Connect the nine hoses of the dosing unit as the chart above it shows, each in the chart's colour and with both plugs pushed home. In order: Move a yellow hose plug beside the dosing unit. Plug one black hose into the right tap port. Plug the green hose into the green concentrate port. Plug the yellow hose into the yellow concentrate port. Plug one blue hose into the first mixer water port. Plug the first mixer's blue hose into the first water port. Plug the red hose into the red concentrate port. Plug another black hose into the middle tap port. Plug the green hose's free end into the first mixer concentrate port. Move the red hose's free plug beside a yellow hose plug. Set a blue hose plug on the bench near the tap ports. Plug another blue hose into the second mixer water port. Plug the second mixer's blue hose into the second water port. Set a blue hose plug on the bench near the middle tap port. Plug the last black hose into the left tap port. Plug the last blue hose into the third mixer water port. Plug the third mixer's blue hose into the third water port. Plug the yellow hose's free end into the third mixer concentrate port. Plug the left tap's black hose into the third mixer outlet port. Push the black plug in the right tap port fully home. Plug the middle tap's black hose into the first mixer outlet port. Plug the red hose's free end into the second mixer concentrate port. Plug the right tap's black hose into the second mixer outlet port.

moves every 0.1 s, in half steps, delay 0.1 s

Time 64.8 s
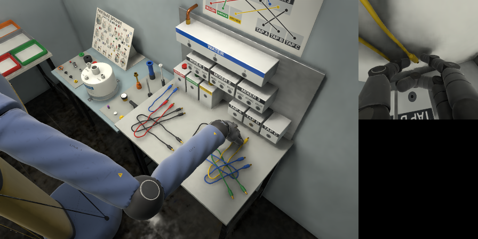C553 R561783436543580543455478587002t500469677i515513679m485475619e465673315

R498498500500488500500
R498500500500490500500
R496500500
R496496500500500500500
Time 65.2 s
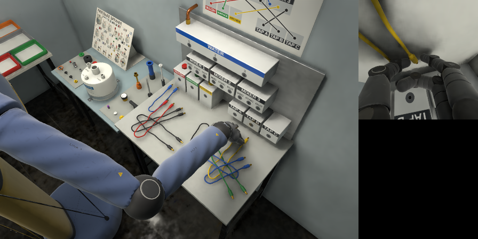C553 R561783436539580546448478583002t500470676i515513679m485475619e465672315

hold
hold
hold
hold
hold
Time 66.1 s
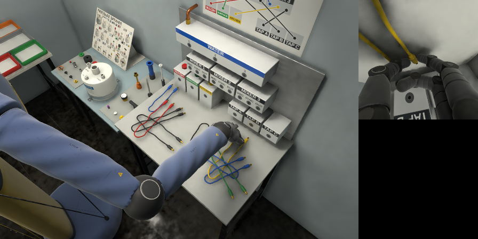C553 R560783436539580546448478583000t500470677i515504674m485475619e465672315

Ri500494495
Ri500494495
Ri500493495
Ri500493494
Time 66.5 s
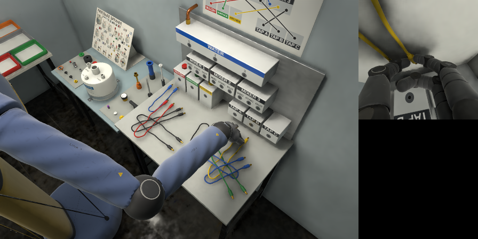C553 R560783436539580546448478583000t500469677i515497669m485475619e466672315

Ri500492494
Ri500492494
Ri500492493
hold
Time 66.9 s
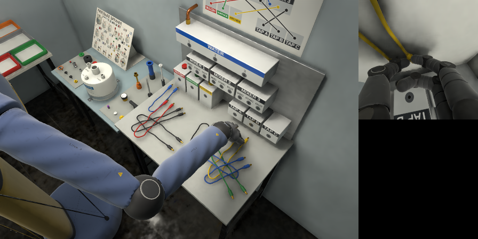C553 R560783436539580546448478583000t500468677i515492665m485475619e466672315

hold
hold
hold
Ri500505502
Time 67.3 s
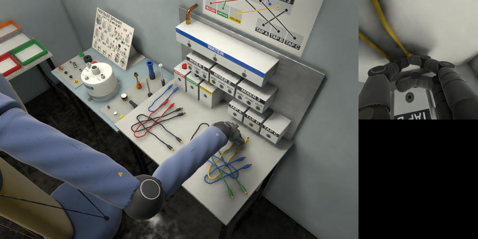C553 R560783436539580546448478583000t500468677i515487660m485475619e466672315

Ri500509504
Ri500510504
Ri500507503
Ri500504503
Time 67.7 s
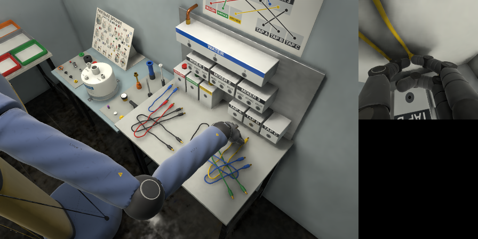C553 R560783436539580546448478583000t500469677i515494662m485475619e466672315

Ri500498502
Ri500493500
Ri500493500
Ri500492497
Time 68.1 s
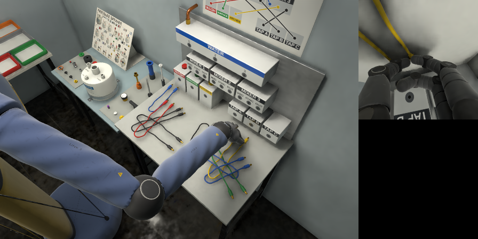C553 R560783436539580546448478583000t500469677i515491663m485475619e466672315

Ri500494496
Ri500496496
Ri500501497
Ri500506500
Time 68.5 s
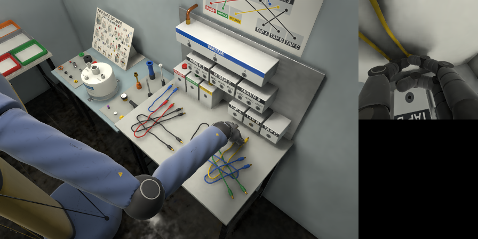C553 R560783436539580546448478583000t500469677i515486660m485475619e466672315

Ri500509507
Ri500513509
Ri500513508
Ri500513508
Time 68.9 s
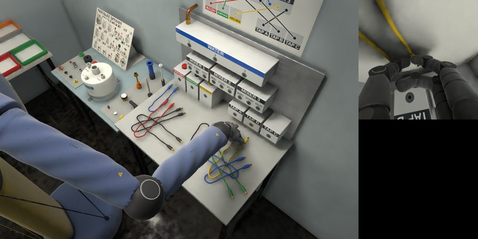C553 R560783436539580546448478583000t500469677i515495664m485475619e466672315

Ri500510506
Rt500499500i500505504
Ri500502503
Ri500501503
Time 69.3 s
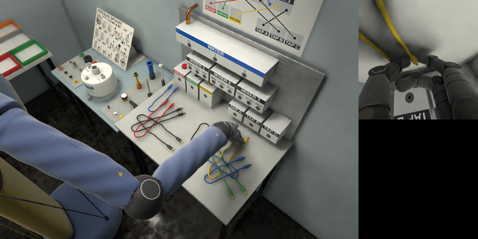C553 R560783436539580546448478583000t500470677i515506672m485475619e466672315

Ri500501503
Ri500502503
Ri500503503
Ri500504503
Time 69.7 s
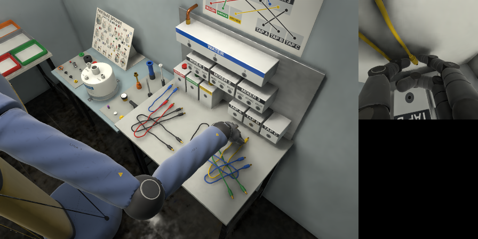C553 R560783436539580546448478583000t500469677i515509676m485475619e466672315

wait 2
R496492500i500501501
R496488500
R496484498i500501500
R496482496502498500500i500501500
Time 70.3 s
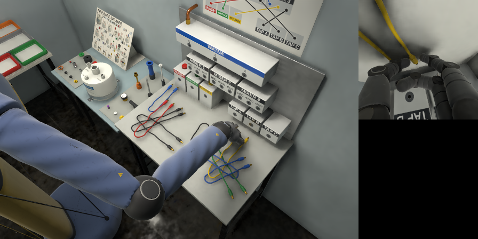C553 R560783436539580546448478583002t500469677i515512678m485475619e466671315

R496480490506494498500i500502500
R494478482508490496500
R494478478510488496500
R494478478510488496500
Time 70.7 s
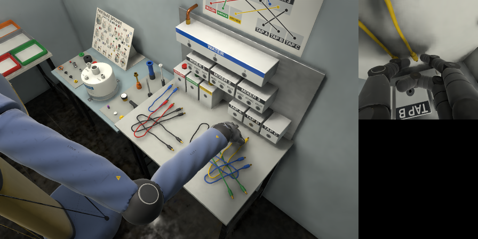C553 R560779434538578550445476580003t500469677i515514678m485475619e465669310

R494484480510488498500
R494486482508490498500
R494488488508492498500
R496490492506494498500
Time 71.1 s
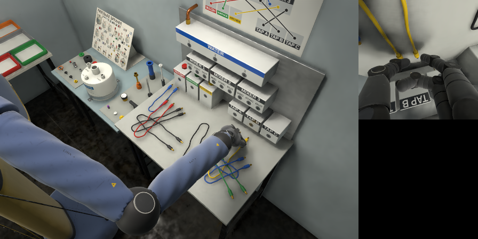C553 R559776430535574558438472573003t500469677i515514678m485475619e463667304

R496494494
hold
hold
hold
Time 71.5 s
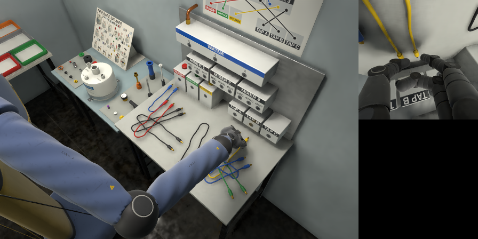C553 R559775429534572560436471571003t500469677i515514678m485475619e462666302

Rt500457500i500508500m500525545
R498496500t500461500m500547559
hold
Rt500489498
hold
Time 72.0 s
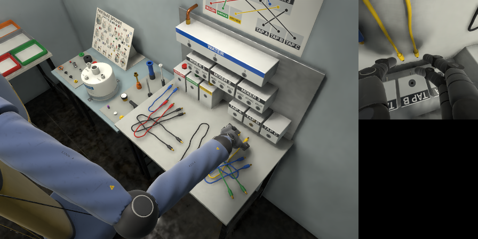C553 R559775429534572561436471571061t500432677i515521678m485511673e462666302

Rt500500499
Rt500510499
Rt500518500
Rt500519500
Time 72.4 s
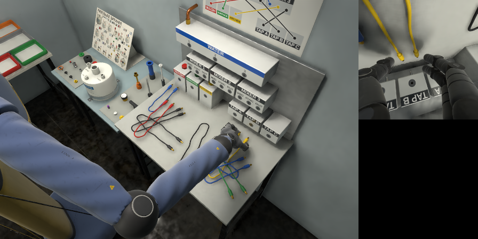C553 R559775429534572561436471571068t500431677i515522678m485521678e462666302

Rt500515500
Rt500512500
Rt500512500
Rt500512500
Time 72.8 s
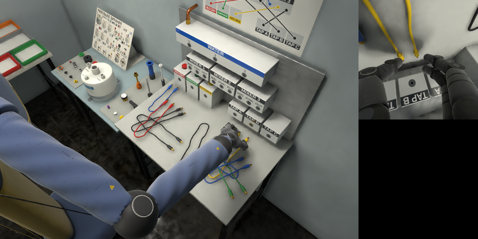C553 R559775429534572561436471571048t500451677i515522678m485521678e462666302

Rt500512500
Rt500512500
Rt500512500
Rt500502499i500498499m500499499
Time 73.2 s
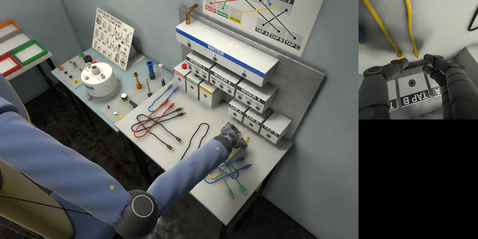C553 R559775429534572561436471571033t500466677i515522678m485521678e462666302

Rt500506497i500494497m500494498
Rt500502500i500500499m500501500
Rt500509499i500496499m500496499
Rt500514497i500492498m500492498
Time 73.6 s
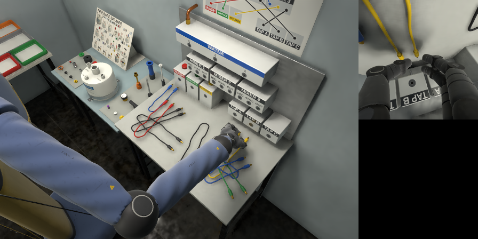C553 R559775429534572561436471571022t500474675i515519677m485518677e462666302

Rt500518494i500488496m500488496
Rt500497502i500505502m500505502
hold
hold
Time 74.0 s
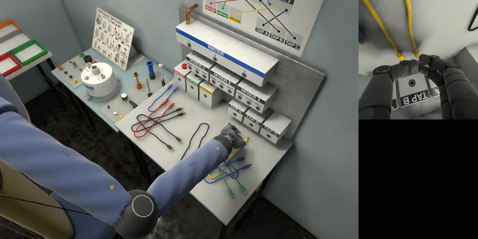C553 R559775429534572561436471571001t500488672i515512675m485512675e462666302

R498498502t500495501i500505501m500505501
R500500504500502500500
R500502506500504500500
R502504508500504500500
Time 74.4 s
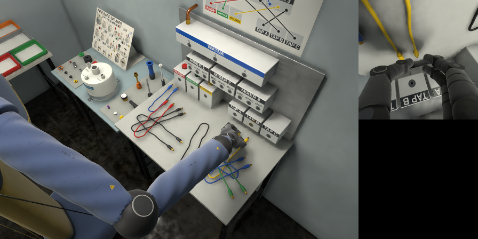C553 R559776429535572560436471571023t500476676i515522678m485522678e463666303

R504506508500506500500
R506506508500506498500
R504508510500506498500
R504508512500506500500
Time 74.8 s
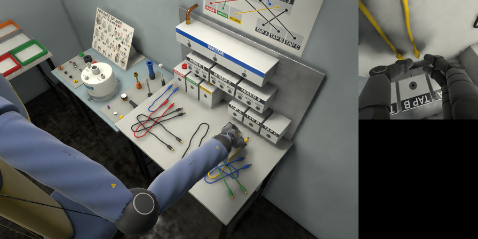C553 R560778431537572559439471574024t500476676i515522678m485522678e463669305

R502506512500506500500
R502502508500506500500
R502502504
R500500504
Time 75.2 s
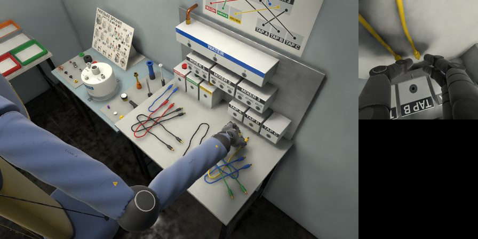C553 R562780433539572558442470576024t500476676i515522678m485522678e462671307

R498498504500502498500
hold
hold
hold
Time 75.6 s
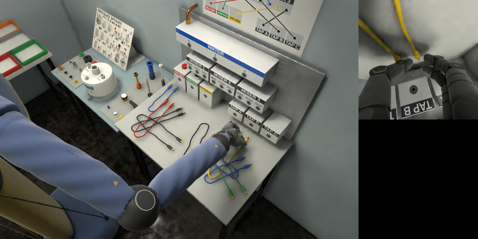C553 R562780433540572557443471577024t500476676i515522678m485522678e462672308

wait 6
R498500502
R498504504
R498504504498500500500
R500502504
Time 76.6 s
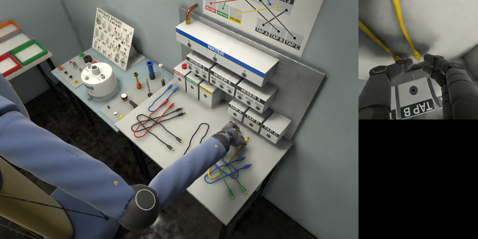C553 R562781434540571557443471577024t500476676i515522678m485522678e462672309

R500502504500502500500
R498504502
R498504500
R498504500
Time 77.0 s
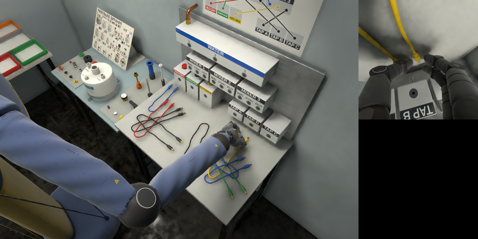C553 R562783434541572556444471577024t500476676i515522678m485522678e462673310

R498504500
R498496500
Rt500499501
hold
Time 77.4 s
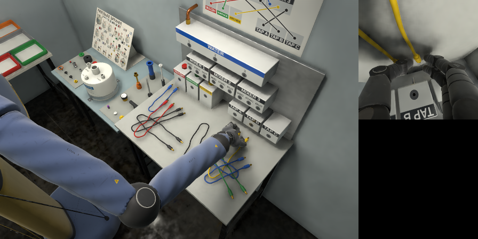C553 R563783434541572556444471577023t500476676i515522678m485522678e462674310

R496496500
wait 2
Rt500502500i500498500m500498500
Rt500505500i500495500m500495500
Rt500505500i500495500m500495500
Rt500505500i500495500m500495500
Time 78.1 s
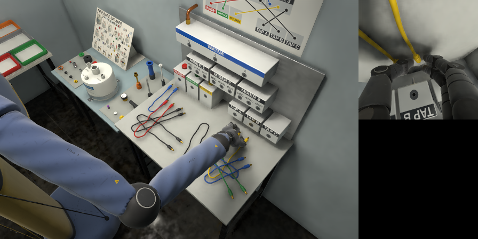C553 R562784434541572556444471577018t500479677i515520678m485520678e462674310

Rt500505500i500495500m500494500
Rt500505500i500495500m500495500
Rt500505500i500495500m500494500
Rt500502500i500498500m500494500
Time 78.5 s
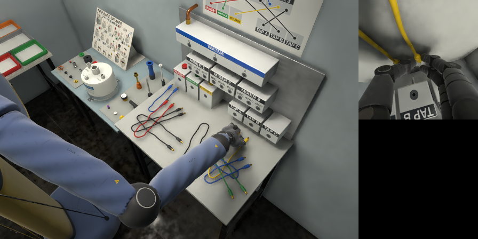C553 R562784434541572556444471577007t500485677i515515678m485514678e462674310

Rt500500499i500500499m500494500
Rt500506497i500494497m500496498
Rt500515494i500488495m500492495
Rt500521490i500482493m500487493
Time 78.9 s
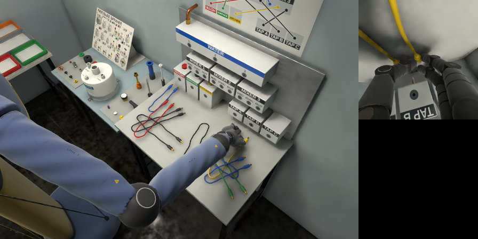C553 R562783434541572556444471577002t500486676i515514678m485507677e462674310

Rt500520490i500481492
Rt500517491i500479491
Rt500516492m500499497
Rm500493495
Rm500492495
